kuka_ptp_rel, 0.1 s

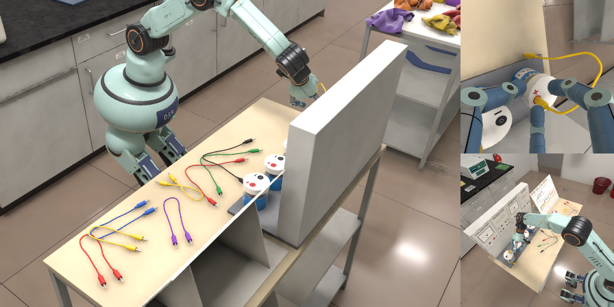R joints 11 36 71 -139 -71 109, 595 28 158, 9 58 -81, 70 54 46, 30, tips 0 -23 146, 20 11 147, -20 12 147. Torso joints 205. Base. Camera 1004 -1303 984, -37 70 -61, 88 48 2

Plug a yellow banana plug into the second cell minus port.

PTP_REL {A1 0.35, A2 -2.09, A3 4.78, A4 3.23, A5 3.59, A6 -1.31}
GRIP(29.6)
